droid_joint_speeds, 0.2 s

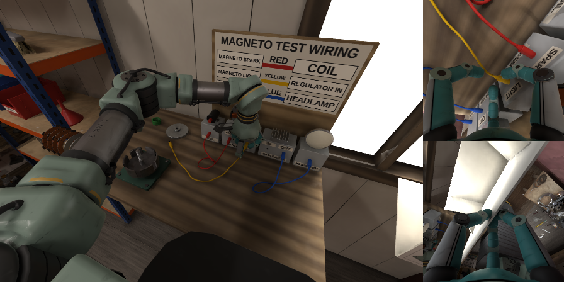R joints 157 64 -134 80 -128 148 -49, 389 -524 322, 0 0 -100, -100 2 0, 0, tips 0 -11 146, 4 2 146, -5 2 145. L joints 94 24 -97 88 -123 97 94, 577 103 54, 15 0 -99, 51 86 7, 33, tips 0 23 132, 23 -13 133, -21 -12 132. Torso joints 305. Base. Head 23 42. Camera 103 30 507, 69 29 -67, 38 -92 0

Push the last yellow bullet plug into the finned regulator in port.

[0.00, 0.00, 0.00, 0.01, 0.00, 0.00, 0.01, 0.76, 0.000, 0.000, 0.000, 0.000, 0.000, 0.000, 0.000, 0.000, 0.000, 0.23, 0.45, 0.03, 0.55, 0.07, 0.17, 0.00, 0.79, 0.000, 0.000, 0.000, -0.014, 0.001, -0.002, 0.000, 0.000, 0.000, 0.000, 0.000, 0.000, 0.00, 0.00, 0.00]
